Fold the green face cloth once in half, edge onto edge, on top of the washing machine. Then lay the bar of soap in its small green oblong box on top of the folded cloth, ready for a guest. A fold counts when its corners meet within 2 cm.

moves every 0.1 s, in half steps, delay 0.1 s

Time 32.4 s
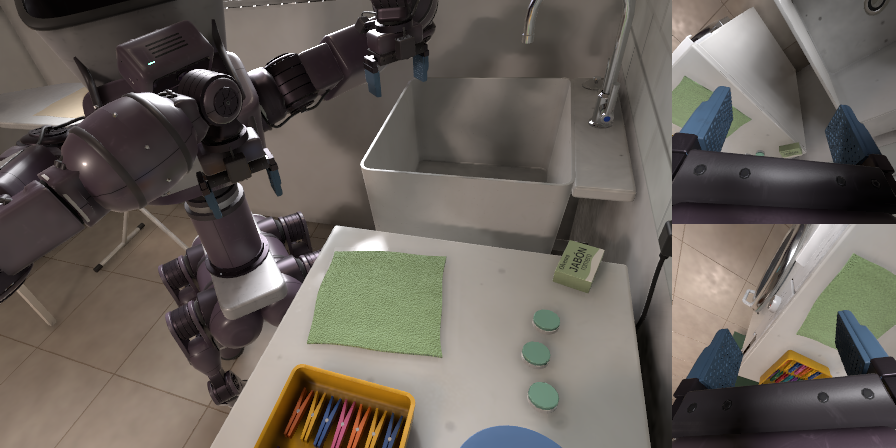C539 R446602397499600500591500541094e385569337 L519591465501600500591499541094e535586540

hold
R502502499500498500500 L499504490500498500500e500486500
R506504498500494500495 L501508476500494500494e500466497
R512510493500488500500 L500516450500486500500e506436485
R521516488500482500490 L501524423500480500490e521424456
R526522484500476500500 L501530405500476500500e538432430
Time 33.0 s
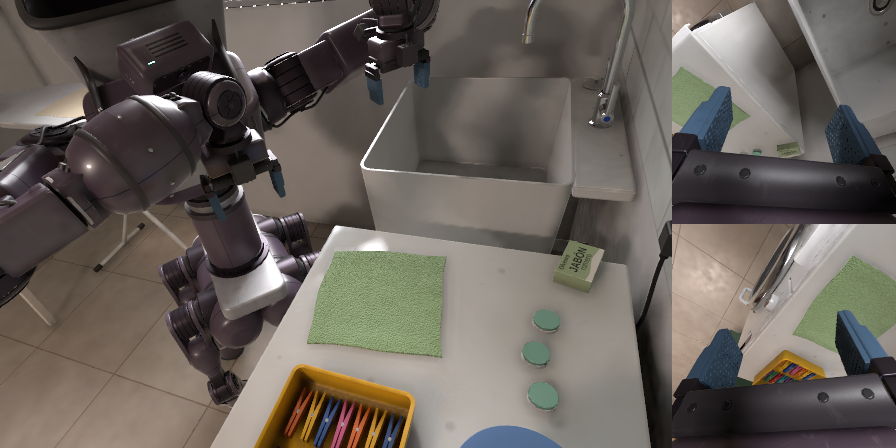C539 R448604396499600500589500546094e386570337 L519593458501600500588499547094e535579539

R530524483500472500490 L502534397500474500485
R533524483500470500500 L501534395498474501500
R533524483499470498495 L501534395498472501496
R534526482499470498500 L501534392499472498500
R533526483500472500495 L501534392499474498495
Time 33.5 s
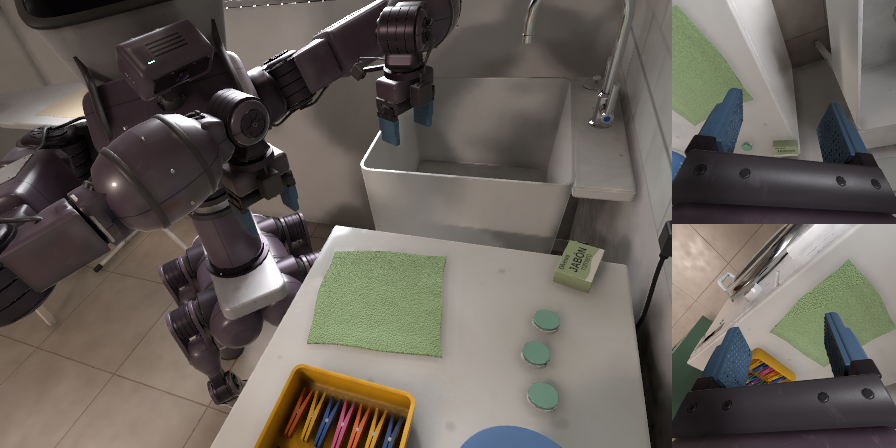C539 R456610392500600500574500567073e389575338 L519602432500600501575500566075e545565517

R531526482500472500500 L502534394500474500500
R531524482499470498495 L502534394498472501496
R530522483499470498500 L501534392497472500500
R525520487500470500495 L500534393499474498495
R521518491500470500500 L502534394499474498500
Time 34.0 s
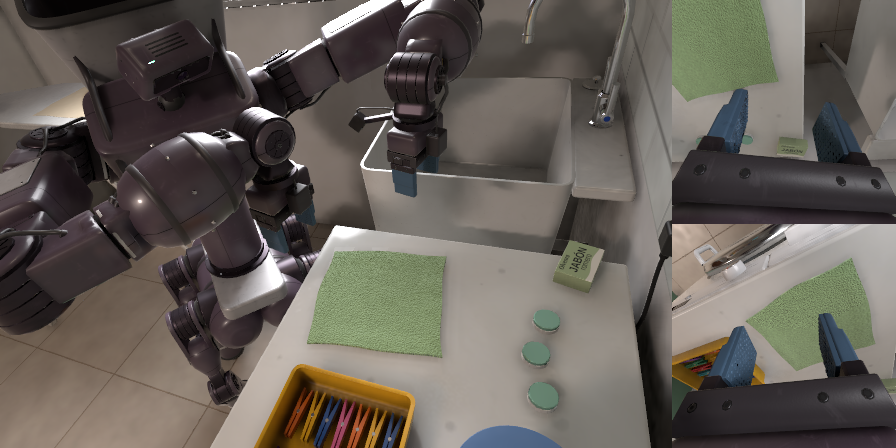C539 R464616387500600500554500584058e393580339 L520611404500600500558500582061e550559488

R516514492500470500495 L502534394500472500495
R518520490500472500500 L503530404498470501500
R523530486499474498495 L501524421497468500492
R524544488499478498500 L502534433499470498500
R521556491500482500500 L501556436499474498500
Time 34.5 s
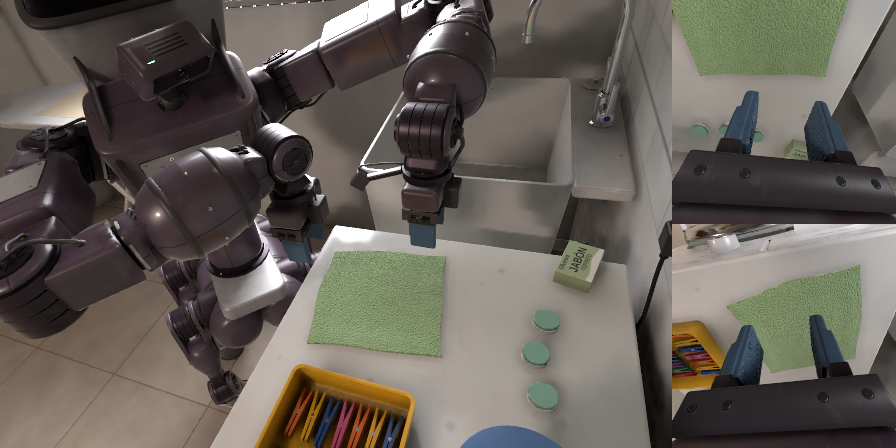C539 R469622385500600500531500595048e396584340 L520619381500600500535500594048e548558464

R514554491500486500500 L500564450500480500500
R506540495500492500500 L501554473500486500500
R503518500499496498500 L502530493497492500500e494496487
R500506503
hold
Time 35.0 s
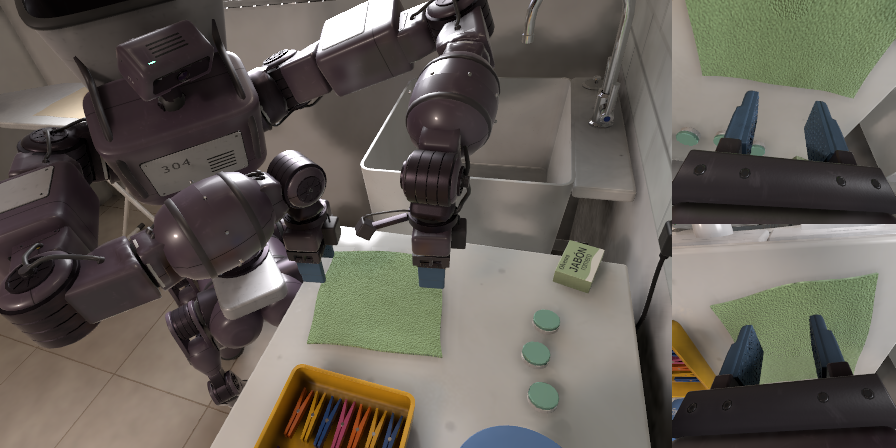C539 R472632383500600500522500597048e397590341 L520631373500600500522500598048e545560452

hold
R500502500 L500504500
R500510500 L500512500
R501526502 L500526500
R501550502 L503550500
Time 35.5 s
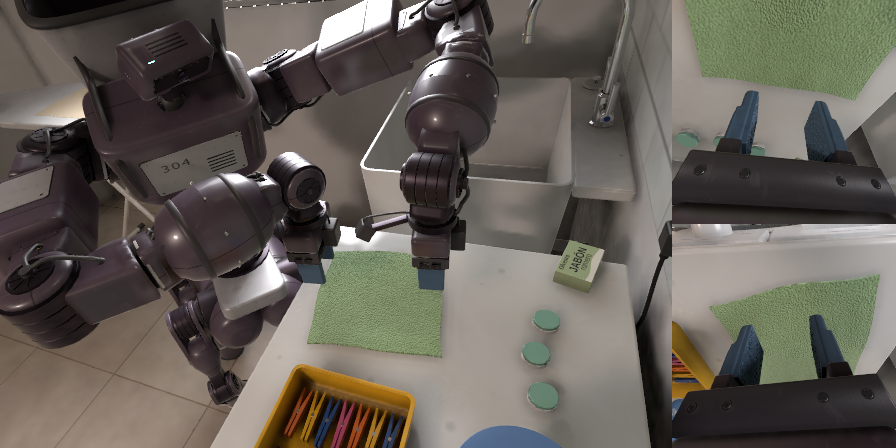C539 R472633383500600500522500597048e397591341 L520633373500600499522501597048e545559452

R500566503 L503564500
R500564503 L501564502
R501550502500498500500 L500548500500498500500
R501534502 L500534500
R500524500 L500524500500500500500e495500488
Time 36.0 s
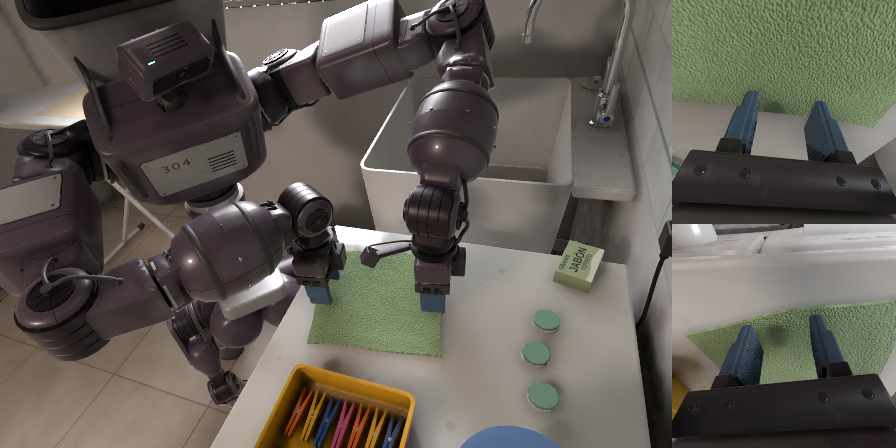C539 R472648384500600500522500598048e397598341 L521647373500600500522500598048e545563448

R500518500 L500518500e495496491
R500516500 L500514500
hold
R500510500 L501508502
hold
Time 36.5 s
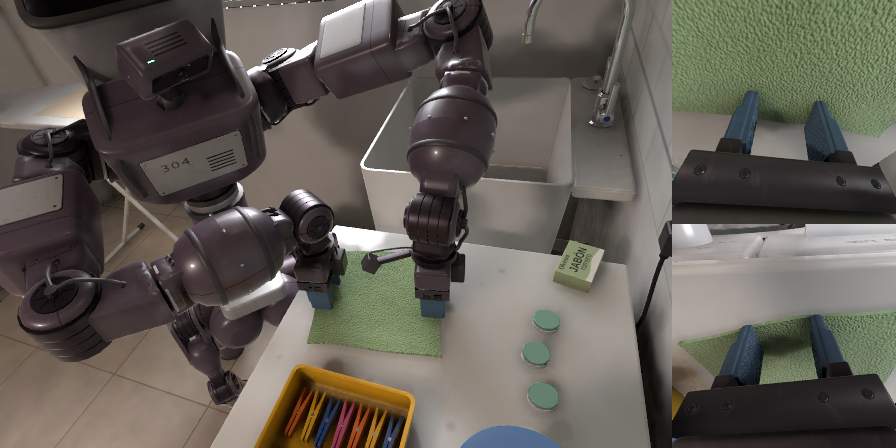C539 R472650384501600500522500598048e397600342 L521650373500600499522500598048e544563446

hold
R500506500501500502490 L501506502500500500490
R500504500500500500490 L501504502500500500490
R500504500498500501490 L501504502502500499490
R500506500
R500506500501500502490 L500506500500500500490
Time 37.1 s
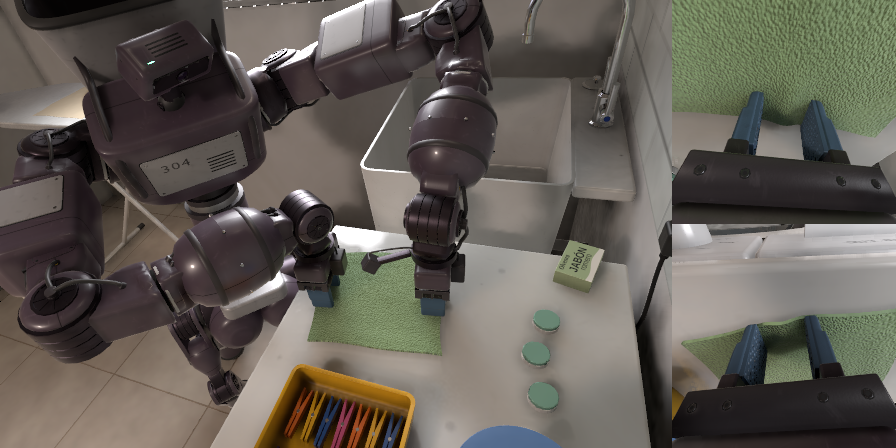C539 R472650384500600500522500598038e397601342 L520650373500600500522500598038e544563446

R499508498500500500490 L500506500501500502490
R499506498500500500490 L501506502501500502490
R499506498498500501490 L501506502500500500490
R500504500500500503490 L503504500500500500490
R500504500501500502490 L503502500502500499491
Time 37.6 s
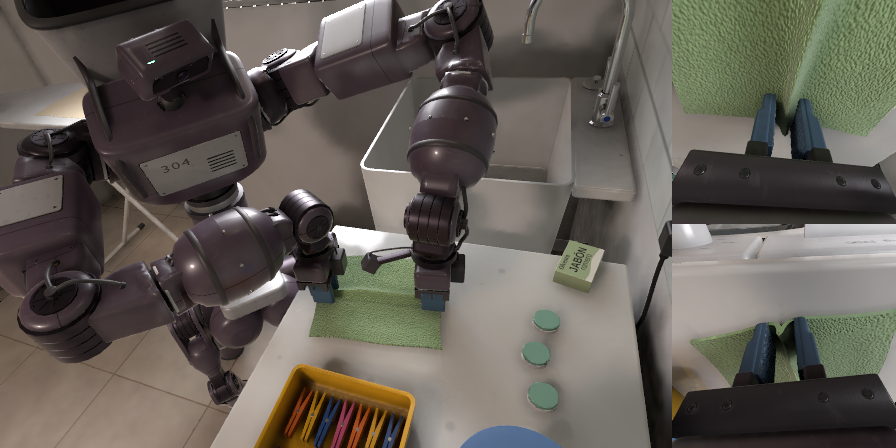C539 R472650384501600500522500598019e397600342 L520650372500600499522501597012e544563446

R502504499500500500491 L503502500502500499495
R500502497500500500494 L501502502502500499495
R499502498498500501495
R499502498
hold
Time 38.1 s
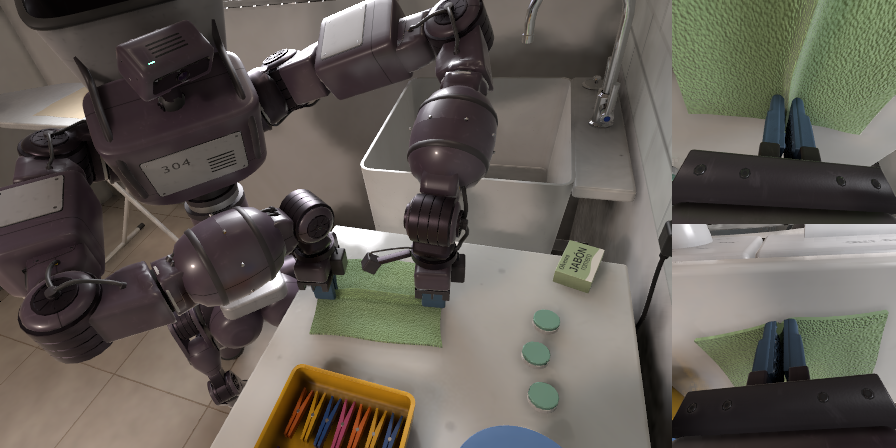C539 R472650384500600500522500598005e397600341 L520650373500600500522500597005e544563446

L501502502500500500490
R500500500501500502490 L500500500
R499490498 L502490499
R499476496 L500476497
R498458494 L499458496
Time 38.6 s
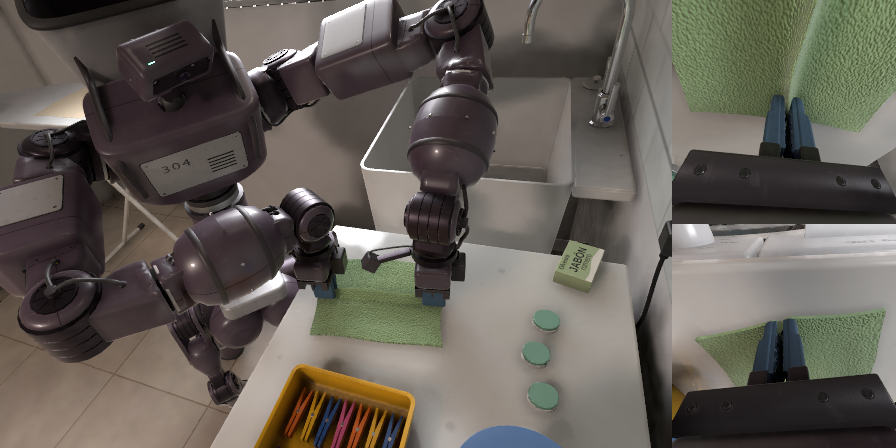C539 R472649384500600500522500598004e397600342 L521648372500600500522500598004e544563446

R498446494 L498444494
R498440494 L498440491
R499440493 L498440491
R498440494 L499442493
R498440494 L499442493e499488508
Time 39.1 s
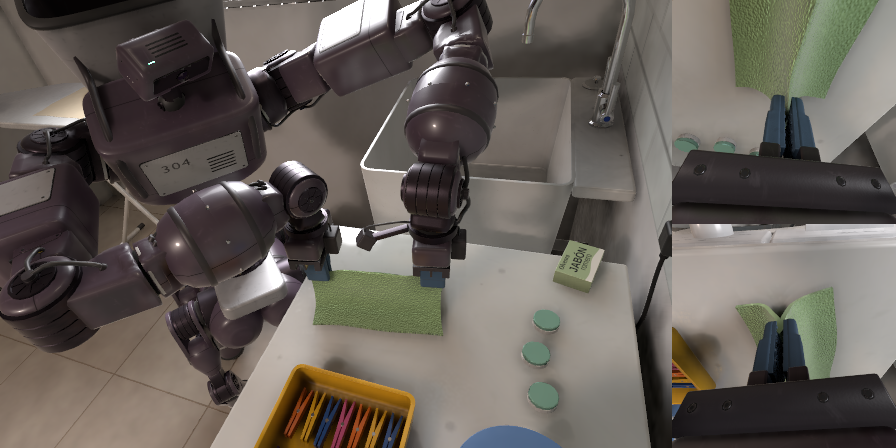C539 R472634382500600500522500598004e396592340 L520634371500600500522500598004e543558449

R499450496 L501452494
R499466496 L499466496
R500484497 L500482497
R499494498
hold
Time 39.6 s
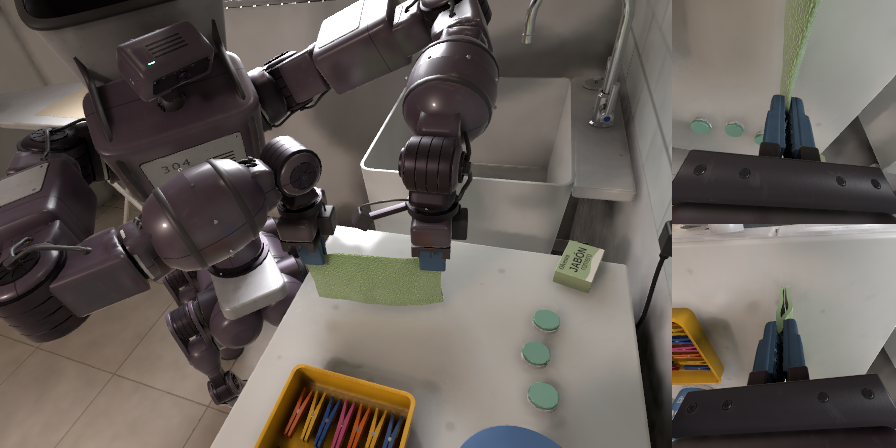C539 R471625381500600500522500598004e396586340 L520624370500600500522500598004e543555451

hold
hold
hold
hold
hold
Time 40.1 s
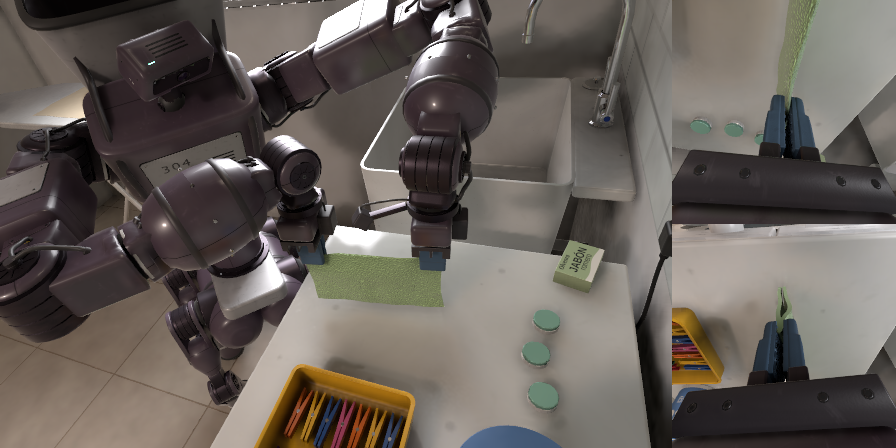C539 R471625381500600500522500598004e396586340 L520624370500600500522500598004e543555451

hold
R503510513497500500500 L502510512498500501500
R506520526496500501500 L505520525496500501500
R511530541494500502500 L511532541493500501500
R512538545491500502500 L511538548491500502500
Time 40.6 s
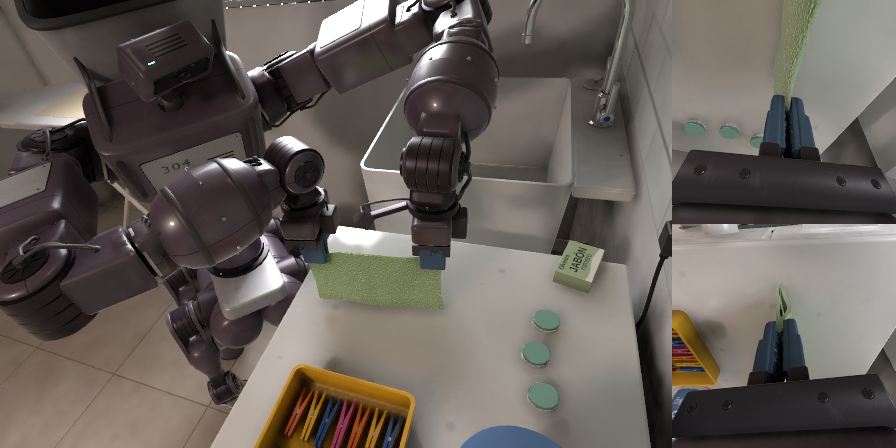C539 R472627385499600498522502598004e398587341 L521627373500600498522502598004e544555453

R510546549488500502500 L511544551490500503500
R511546548486500502500 L511546548485500504500
R510546546484500503500 L510546544483500504500
R510544544483500504500 L509544542483500504500
R508540540487500503500 L509540539487500503500
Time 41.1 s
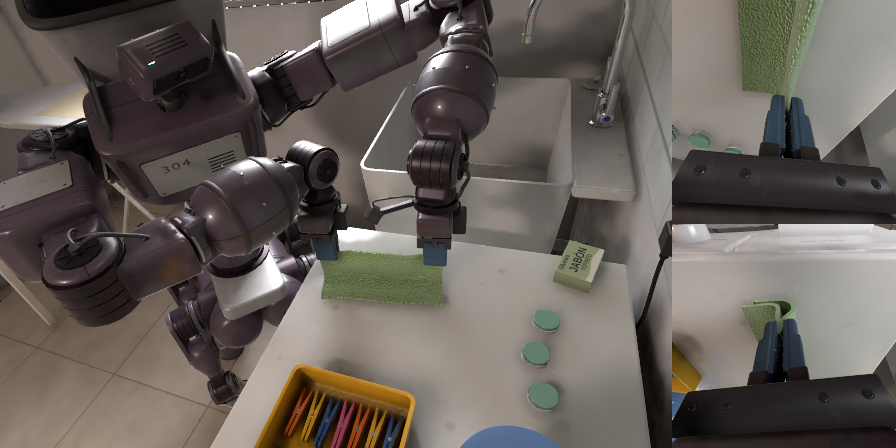C539 R475639397497599486521514597004e408590347 L523638385497599486522514597004e549559467

R510534536491500502500 L510534536491500502500
R507530530496500501500 L507530530494500502500
R505524525496500501516 L505524525496500501516
R503514516 L504514517
R502502509498500501534 L501502510500500500534
